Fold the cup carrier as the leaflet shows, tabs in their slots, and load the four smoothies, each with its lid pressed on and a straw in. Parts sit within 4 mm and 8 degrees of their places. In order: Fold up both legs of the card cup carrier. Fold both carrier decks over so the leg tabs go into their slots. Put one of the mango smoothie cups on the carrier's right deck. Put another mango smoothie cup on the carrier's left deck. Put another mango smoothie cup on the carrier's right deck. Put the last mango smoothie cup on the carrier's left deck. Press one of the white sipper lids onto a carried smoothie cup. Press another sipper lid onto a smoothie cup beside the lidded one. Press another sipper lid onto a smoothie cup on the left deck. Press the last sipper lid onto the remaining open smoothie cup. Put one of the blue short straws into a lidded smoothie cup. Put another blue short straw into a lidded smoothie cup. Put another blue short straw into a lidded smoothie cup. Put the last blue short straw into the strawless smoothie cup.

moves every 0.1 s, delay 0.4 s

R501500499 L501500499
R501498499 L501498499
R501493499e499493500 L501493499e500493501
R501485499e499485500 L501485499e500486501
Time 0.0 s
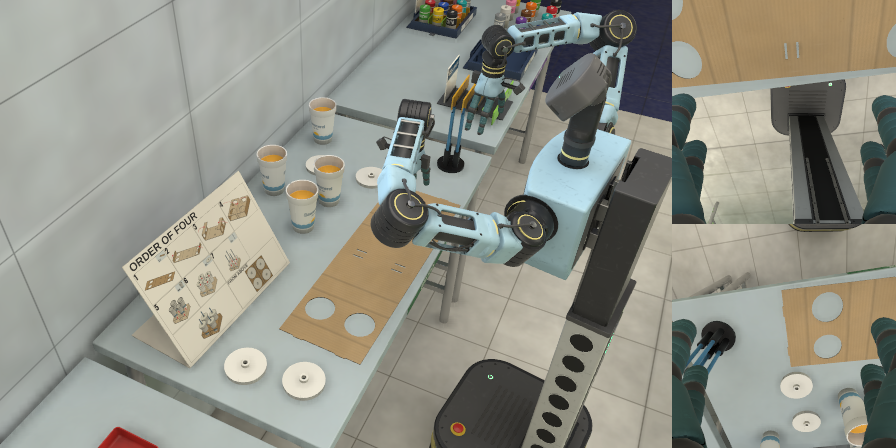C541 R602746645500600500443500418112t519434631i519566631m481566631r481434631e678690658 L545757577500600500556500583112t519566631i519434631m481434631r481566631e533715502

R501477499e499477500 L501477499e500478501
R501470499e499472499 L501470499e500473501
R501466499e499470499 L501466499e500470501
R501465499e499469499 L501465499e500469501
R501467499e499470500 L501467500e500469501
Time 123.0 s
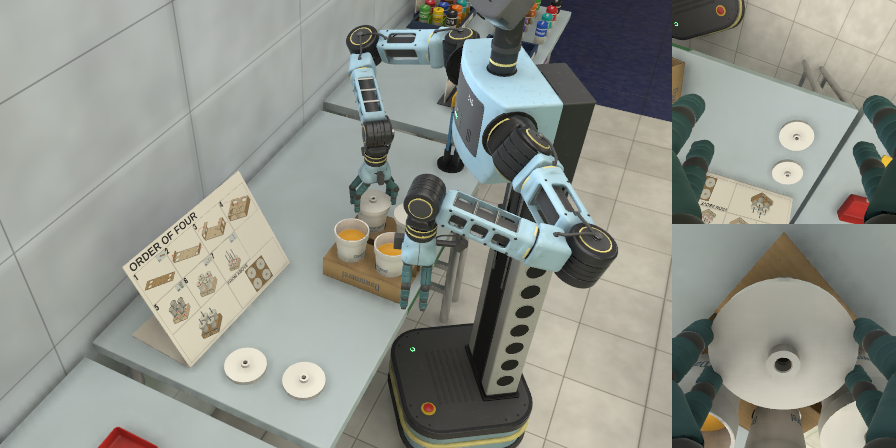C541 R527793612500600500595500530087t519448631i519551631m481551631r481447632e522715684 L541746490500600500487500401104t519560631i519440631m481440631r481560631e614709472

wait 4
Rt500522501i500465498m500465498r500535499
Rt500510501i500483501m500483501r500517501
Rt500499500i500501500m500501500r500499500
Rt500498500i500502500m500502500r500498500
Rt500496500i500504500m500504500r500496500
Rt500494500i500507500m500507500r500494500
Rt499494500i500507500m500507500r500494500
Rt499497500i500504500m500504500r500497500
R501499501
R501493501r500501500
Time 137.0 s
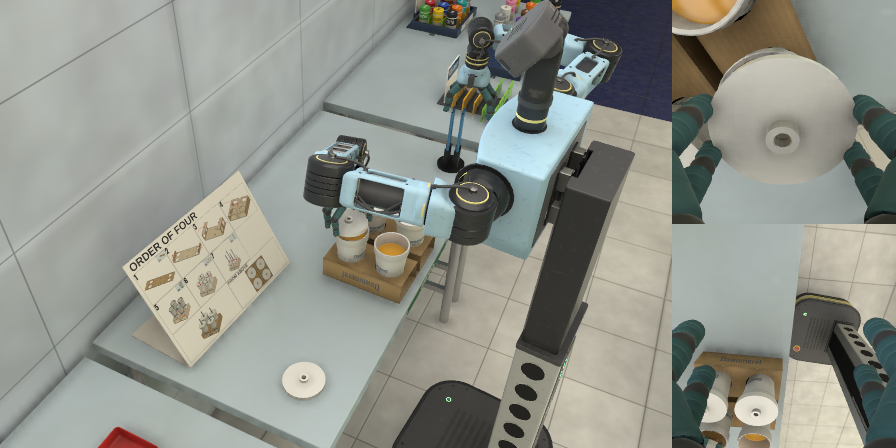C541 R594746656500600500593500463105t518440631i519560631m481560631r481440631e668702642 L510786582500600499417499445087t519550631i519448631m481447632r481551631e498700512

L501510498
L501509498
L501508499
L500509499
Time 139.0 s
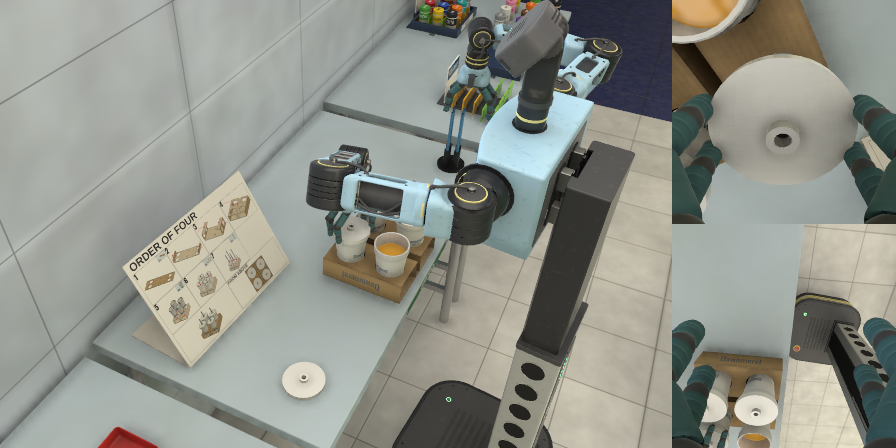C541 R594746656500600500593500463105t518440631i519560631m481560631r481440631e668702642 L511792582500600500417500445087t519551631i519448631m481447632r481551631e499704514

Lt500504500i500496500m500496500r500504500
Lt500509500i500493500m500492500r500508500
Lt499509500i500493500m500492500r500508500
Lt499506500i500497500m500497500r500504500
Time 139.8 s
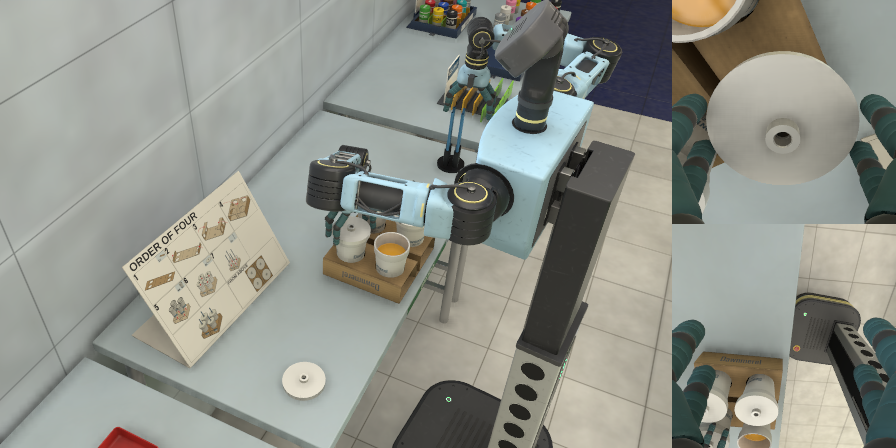C541 R593746656500600500593500463105t518440631i519560631m481560631r481440631e668702642 L511793582500600500417500445104t519560631i519440631m481439632r481559631e499704514

L497459486
L492461471
L488474454
L484490440
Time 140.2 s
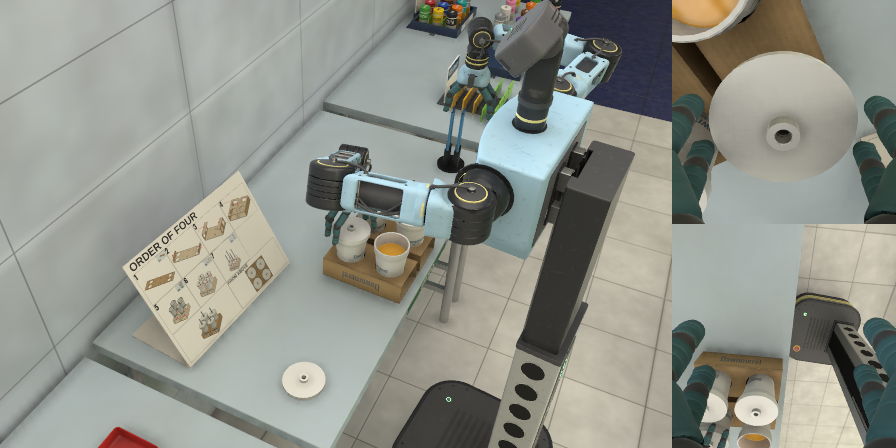C541 R593746656500600500593500463105t518440631i519560631m481560631r481440631e668702642 L511791582500600500417500445105t518561631i519440631m481440632r481560631e499703514

L481502433
L481508430
L481511430
L481513430
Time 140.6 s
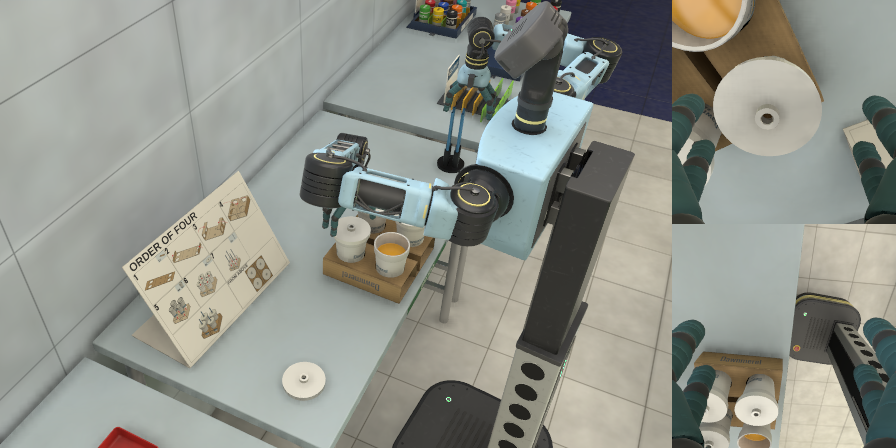C541 R594746656500600500593500463105t518440631i519560631m481560631r481440631e668702642 L509780576500600500417500445104t518560631i519440631m481440632r481560631e496695505

L482515430
L482517430
L482519431e520516437
L482521432e525521438
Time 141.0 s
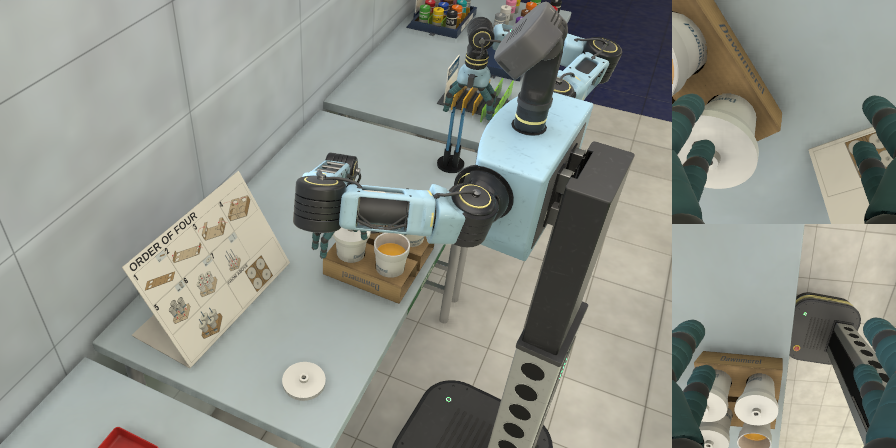C541 R593746656500600500593500463105t518440631i519560631m481560631r481440631e668702642 L503781555500600501417500445104t518560631i519440631m481440632r481560631e494694485

L482523432
L482525433
L482526434
L482528434
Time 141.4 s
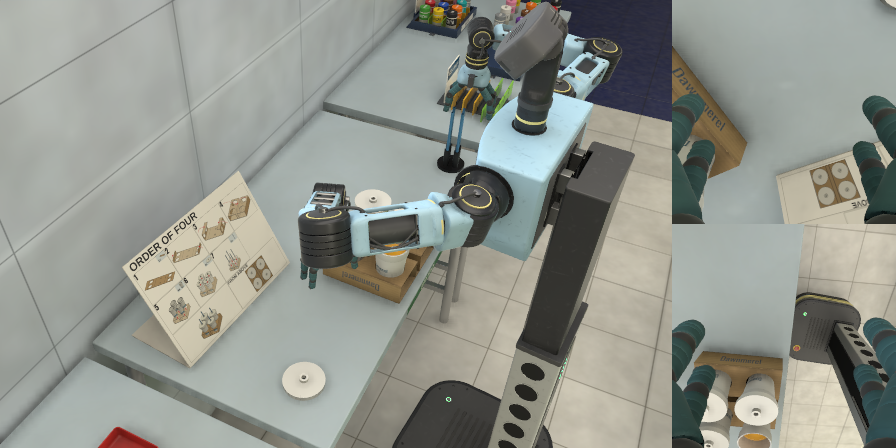C541 R593746656500600500593500463105t518440631i519560631m481560631r481440631e668702642 L497786534500600501417501445104t518560631i519440631m481440632r481560631e498697465

L482530435
L483532439
L485534445
L489533457
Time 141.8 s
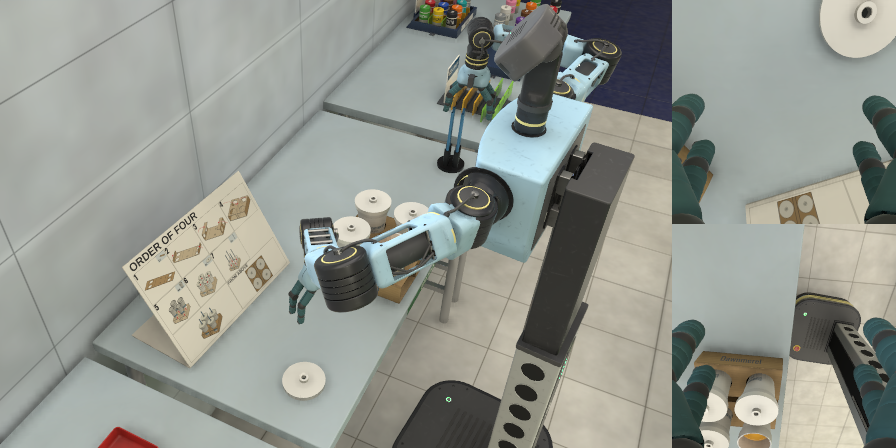C541 R593746656500600500593500463105t518440631i519560631m481560631r481440631e668703642 L491794514501600501417501445104t518560631i519440631m481440632r481560631e507703447

L493531471
L497524484
hold
hold
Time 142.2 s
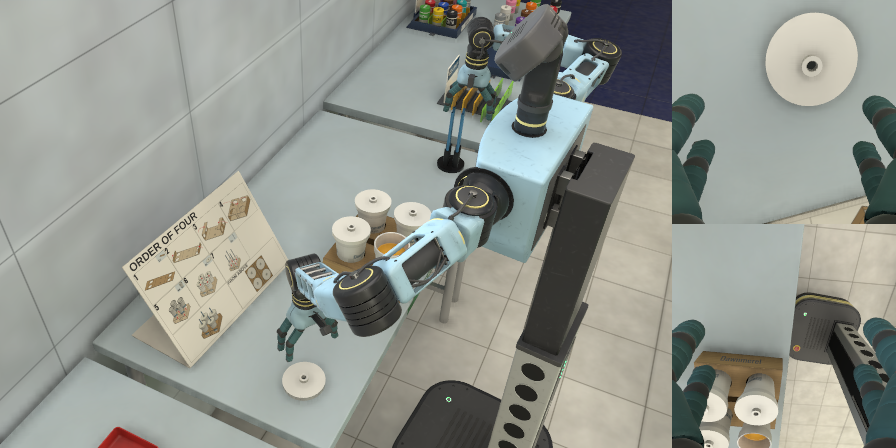C541 R593746656500600500593500463105t518440631i519560631m481560631r481440631e668703642 L485803495501600500417501445104t518560631i519440631m481440632r481560631e515706439

hold
hold
L501500500
hold
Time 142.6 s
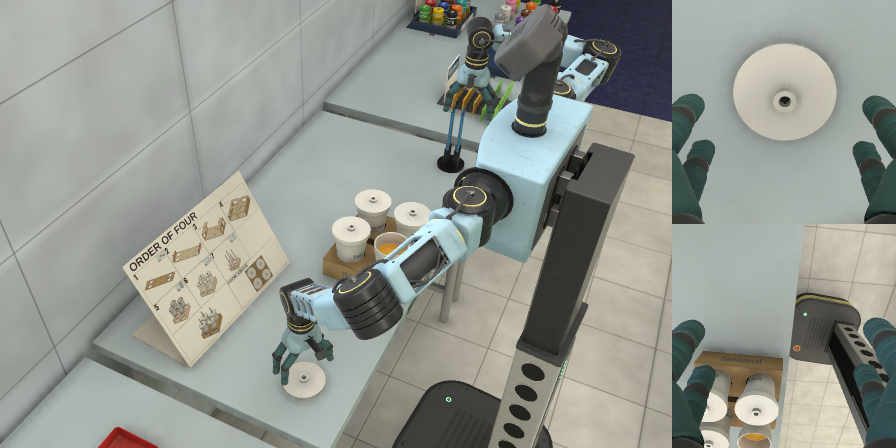C541 R593746656500600500593500463105t518440631i519560631m481560631r481440631e668703642 L483812487501600500417501445104t518560631i519440631m481440632r481560631e515707439

L500505500
L500513500
L500523500
L500531501e489514515
L500532500
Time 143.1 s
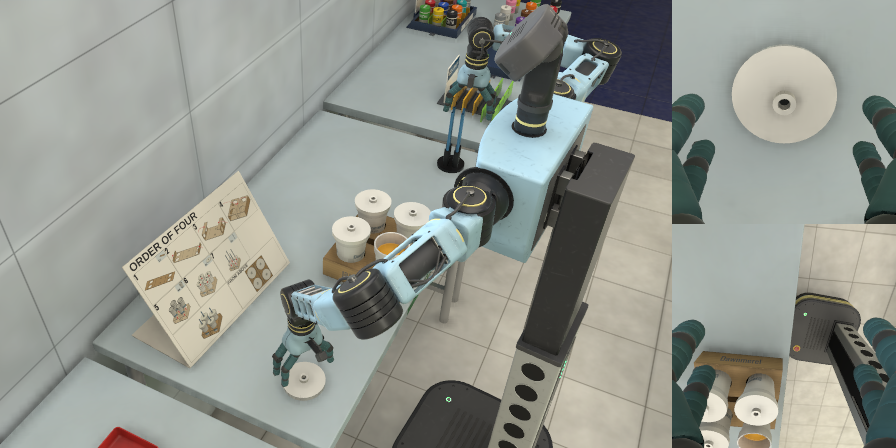C541 R593746656500600500593500463105t518440631i519560631m481560631r481440631e668703642 L483812487500600500417500445104t518560631i519440631m481440632r481560631e515707439

L501529500
L501522500
hold
hold
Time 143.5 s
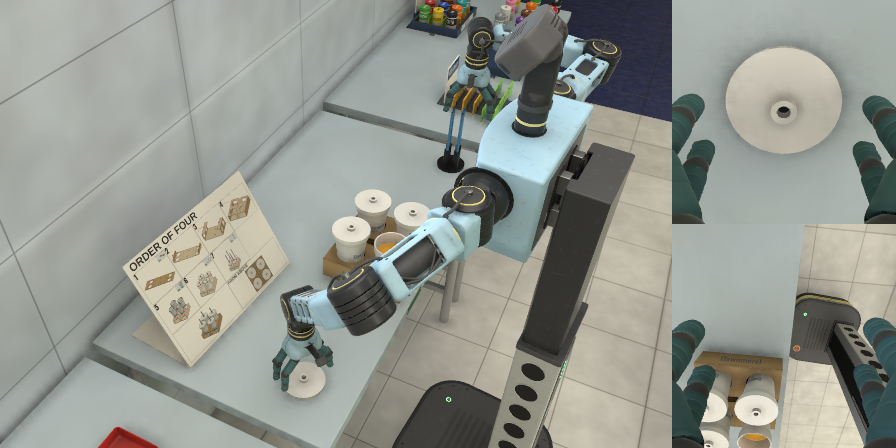C541 R593746656500600500593500463105t518440631i519560631m481560631r481440631e668703642 L483818488500600500417500445104t518560631i519440631m481440632r481560631e512709442

hold
L501500499
hold
hold
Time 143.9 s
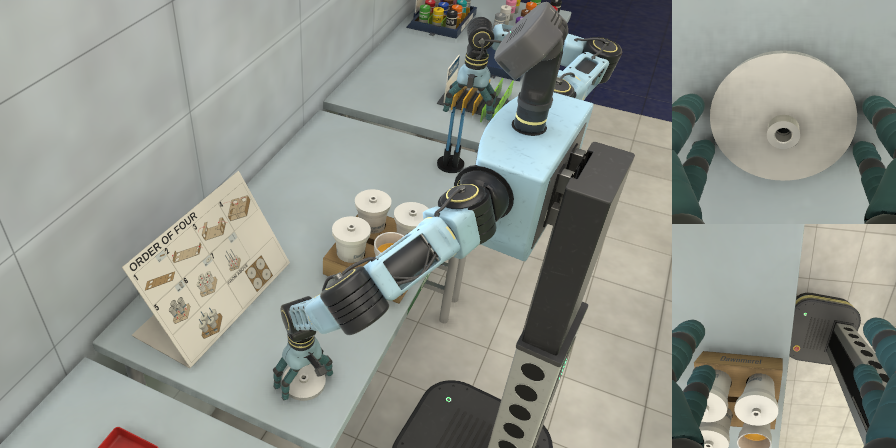C541 R593746656500600500593500464105t518440631i519560631m481560631r481440631e668702642 L483826488501600500417500445104t518560631i519440631m481440632r481560631e510713446

Lt500494500i500505500m500504499r500495500
hold
Lt500494500i500505500m500504500
Lt500494500i500505500m500505500r500495500
Lt500494500i500505500m500505500r500495500
Lt500500501i500501500m500501500
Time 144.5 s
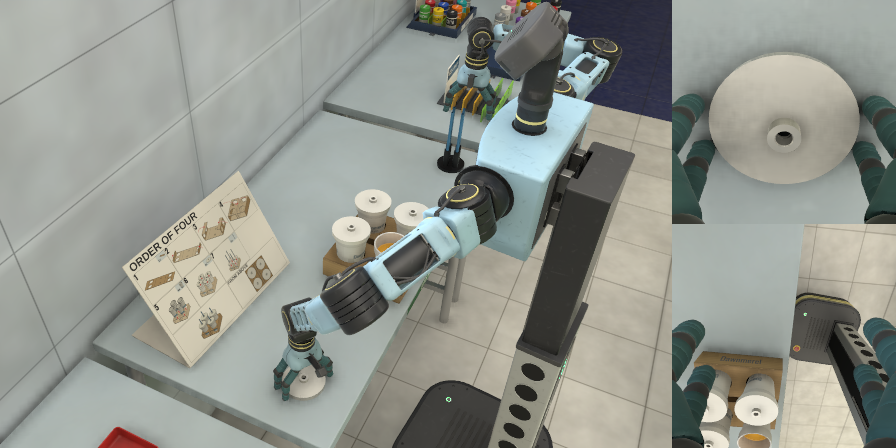C541 R593746656500600500593500463105t518440631i519560631m481560631r481440631e668702642 L483827488500600500417500445102t518558631i519440631m481441631r481559631e510713446

Lr500495500
Lt500493501i500510502m500509502r500493501
Lt500482500i500524501m500524501r500480501
Lt500474499i500538499m500538499r500465498
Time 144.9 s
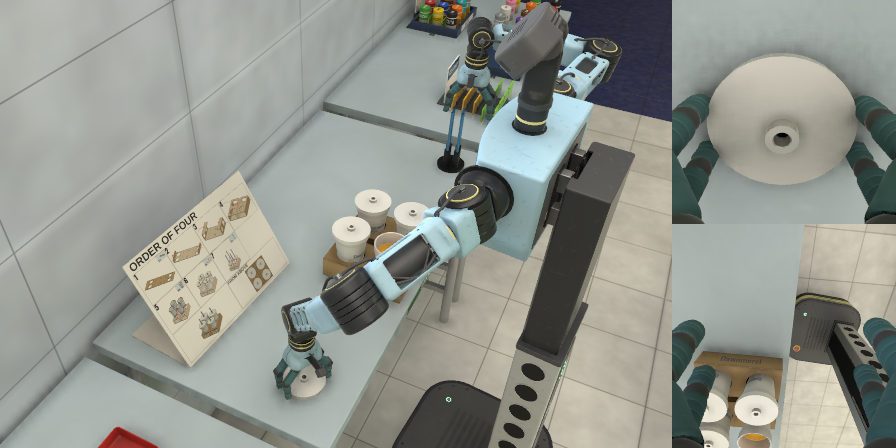C541 R593746656500600500593500463105t518440631i519560631m481560631r481440631e668702642 L483827488500600500417500445091t518552631i519445631m481445631r481553631e510713446

L501493500t500474498i500540497m500540497r500462496
L501483500
L503469504500501501500r500464496
L508457512500503500500
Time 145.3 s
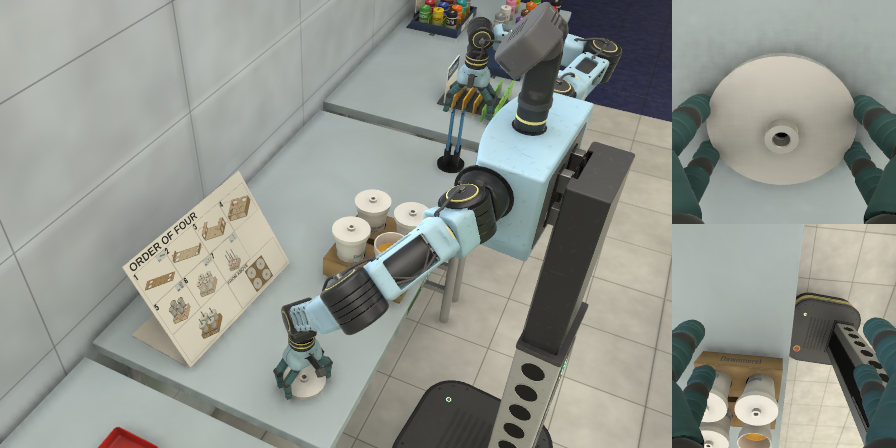C541 R593746656500600500593500463105t518440631i519560631m481560631r481440631e668702642 L483827488500600500417500445089t519551631i519446631m481446631r481551631e510713446

L515453524500504500500
L522456538500505500500
L528461548500505500500
L531465554500505500500
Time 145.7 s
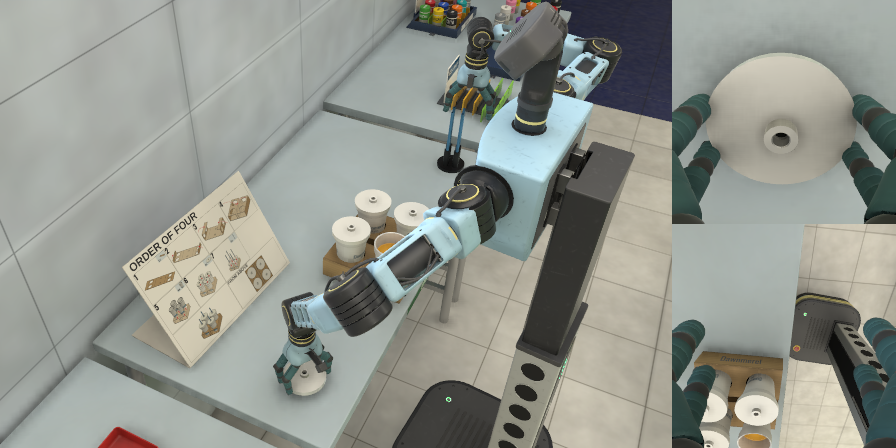C541 R593746656500600500593500463105t518440631i519560631m481560631r481440631e668702642 L483821488500600500416500445087t519550631i519446631m481446631r481550631e511711444

L533467556500505500500
L534468556500506500500e479499525
L534468556501506499500e476498532
L534469556501506499500
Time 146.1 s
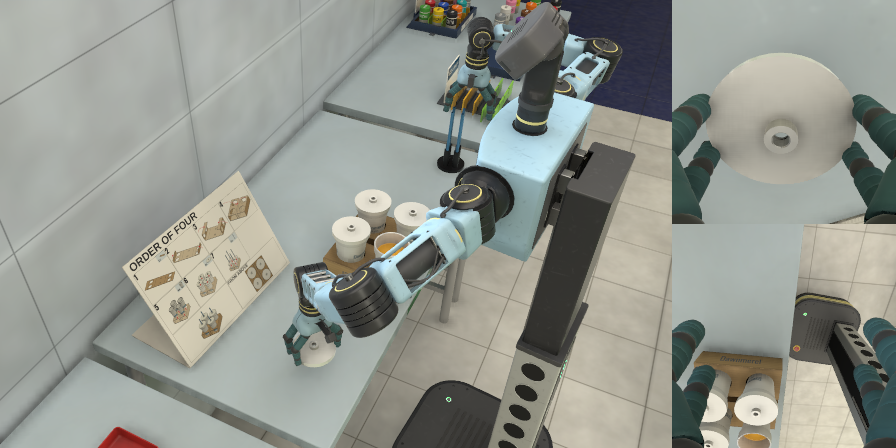C541 R593746656500600500593500463105t518440631i519560631m481560631r481440631e668702642 L490807500499600500414499449087t519550631i519446631m481446631r481550631e513708441

L534470557500505499500
L534472558500505500500
L535474558500506500500
L535476559501506500500e478498559
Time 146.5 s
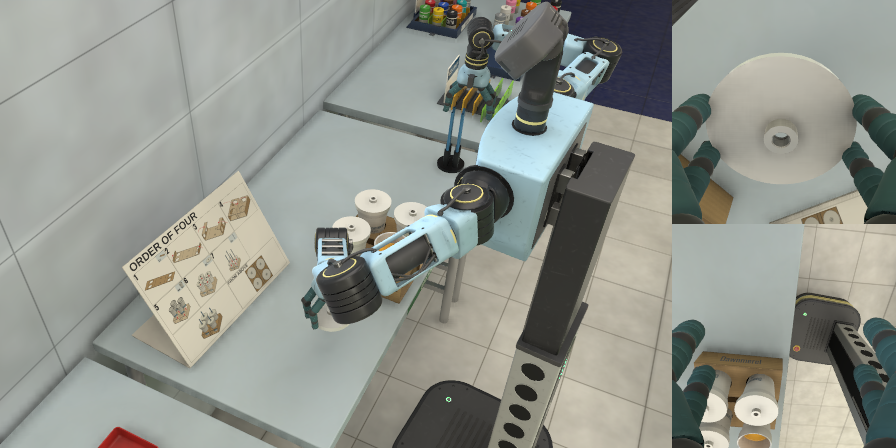C541 R593746656500600500593500463105t518440631i519560631m481560631r481440631e668702642 L500798517499600500411499454087t519550631i519446631m481446631r481550631e507708448

L536479559501506500500
L536482560501505500500
L536486559501505499500
L534490556501504499500
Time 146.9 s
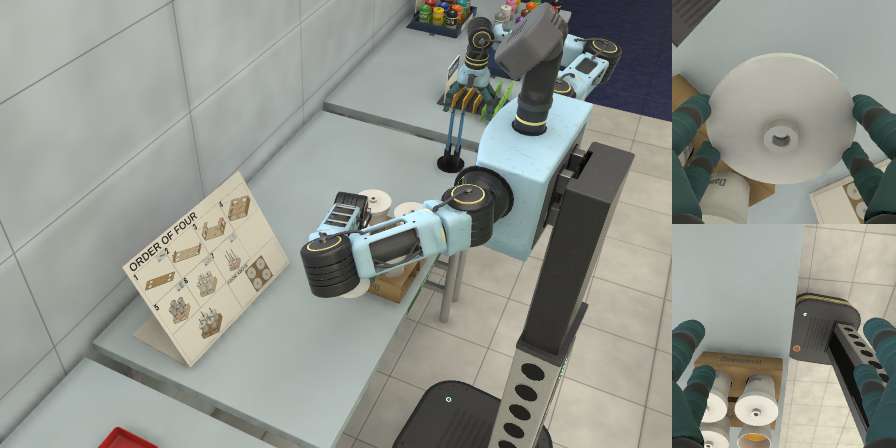C541 R593746656500600500593500463105t518440631i519560631m481560631r481440631e668702642 L510789536499600499409499460087t519550631i519446631m481446631r481550631e499708462

L530494549501504499500
L524497539501503500500
L517499526
hold
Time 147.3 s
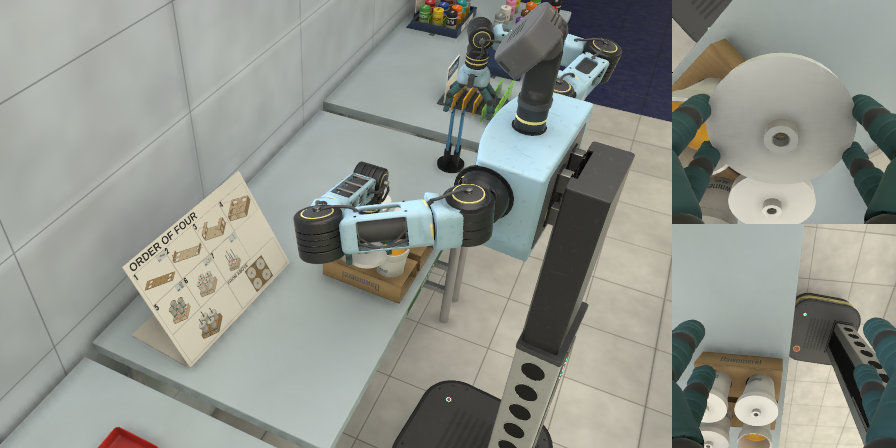C541 R593746656500600500593500463105t518440631i519560631m481560631r481440631e668702642 L521784554499600500406499465087t519550631i519446631m481446631r481550631e494709483

L504500505t499475499i501539497m501539497r501464496
hold
hold
hold
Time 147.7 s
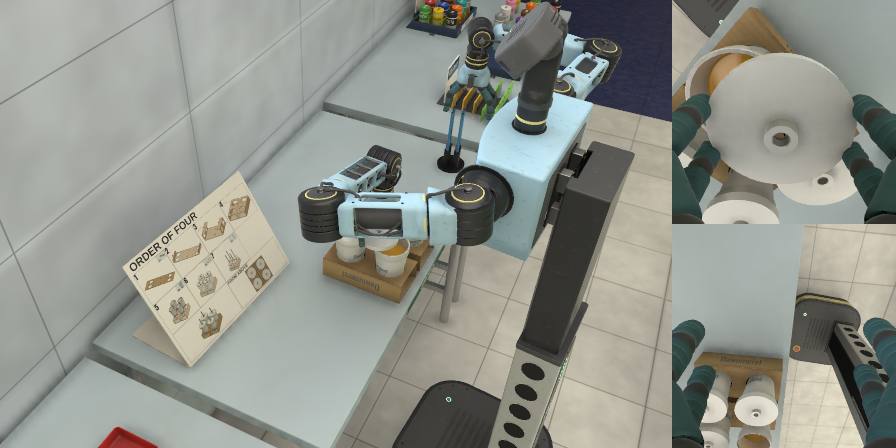C541 R594746656500600500593500463105t518440631i519560631m481560631r481440631e668702642 L528783567499600500405499468087t519550631i519446631m481446631r481550631e495710499

L507502499i501539497m501538497r501464496
L515504500i501539497m501538497r501464496
L522508500i501539497m501538497r501464496e503503513
L524511501500500499500i501539497m501538497r501464496
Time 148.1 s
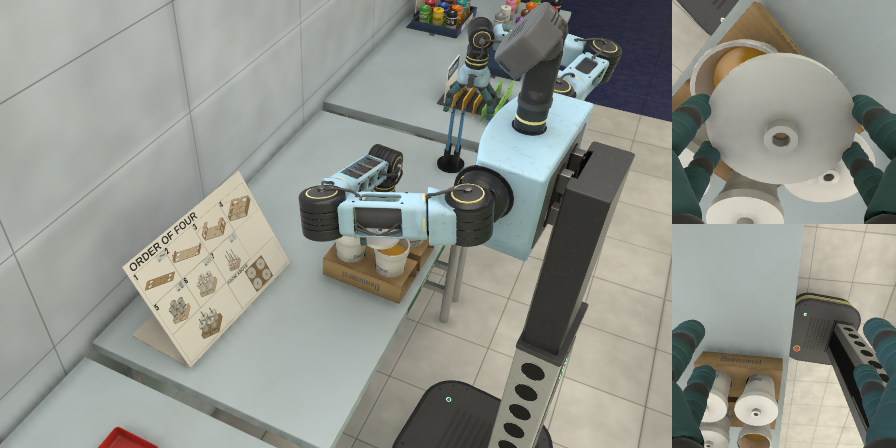C541 R593746656500600500593500463105t518440631i519560631m481560631r481440631e668702642 L529783568499600500405500468087t519550631i519446631m481446631r481550631e496711501

L519514501t499474499i501539497m501538497r501464496
L512515500i501539497m501538497r501464496
L506515499i501539497m501538497r501464496
L502513498i501539497m501538497r501464496
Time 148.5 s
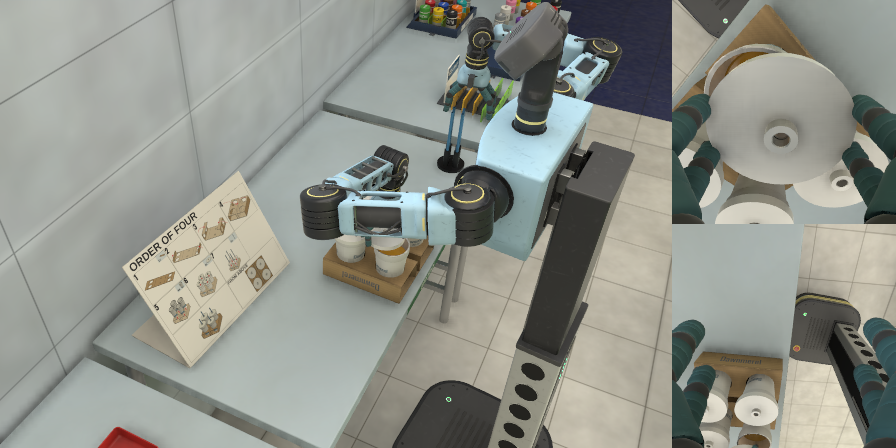C541 R594746656500600500593500463105t518440631i519560631m481560631r481440631e668702642 L533784568499600500405499468087t519550631i519446631m481446631r481550631e496712503

L501512498i501539497m501538497r501464496
L500511498i501539497m501538497r501464496
L501510498i501539497m501538497r501464496
L500509499i501539497m501538497r501464496
